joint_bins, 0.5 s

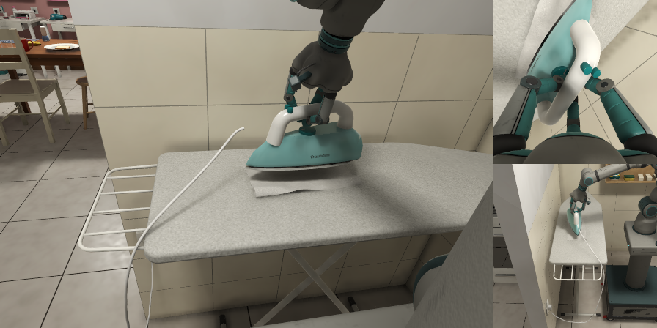R joints -5 -28 46 92 1 49 -4, 546 -15 1038, 37 5 -93, 92 15 37, 2, tips 0 -18 175, 7 -2 175, -5 -3 176. Camera -62 239 1294, 83 -17 -52, -17 -98 4

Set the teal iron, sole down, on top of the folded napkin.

133 131 135 133 125 113 136 64 128 128 128 128 128 128 128 128 128
